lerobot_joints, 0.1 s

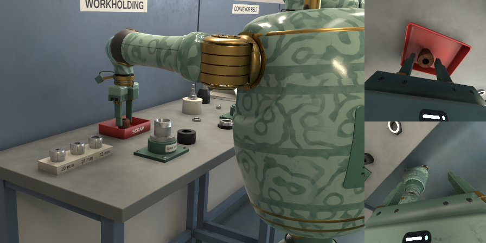R joints 125 59 -89 118 -114 131 -165, 397 -261 266, 0 0 -100, 0 -100 0, 110. L joints 101 19 -109 48 132 -92 87, 645 212 47, 0 -1 -100, 55 -84 1, 50. Torso joints 295. Base. Camera -648 779 422, 82 -51 -26, -51 -86 4
{"right_j1.pos": 124.8, "right_j2.pos": 58.9, "right_j3.pos": -88.9, "right_j4.pos": 118.2, "right_j5.pos": -114.2, "right_j6.pos": 130.5, "right_j7.pos": -165.1, "right_grip.pos": 100, "left_j1.pos": 100.6, "left_j2.pos": 19.1, "left_j3.pos": -109.4, "left_j4.pos": 48.0, "left_j5.pos": 131.9, "left_j6.pos": -91.5, "left_j7.pos": 87.3, "left_grip.pos": 45, "t1.pos": 294.9, "forward.pos": 0.0, "left.pos": 0.0, "turn_left.pos": 0.0}

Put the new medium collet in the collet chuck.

{"right_j1.pos": 124.8, "right_j2.pos": 58.9, "right_j3.pos": -88.9, "right_j4.pos": 118.3, "right_j5.pos": -114.2, "right_j6.pos": 130.5, "right_j7.pos": -165.0, "right_grip.pos": 100, "left_j1.pos": 102.4, "left_j2.pos": 19.7, "left_j3.pos": -109.0, "left_j4.pos": 49.0, "left_j5.pos": 133.0, "left_j6.pos": -93.5, "left_j7.pos": 88.6, "left_grip.pos": 45, "t1.pos": 294.9, "forward.pos": 0.0, "left.pos": 0.1, "turn_left.pos": 0.0}
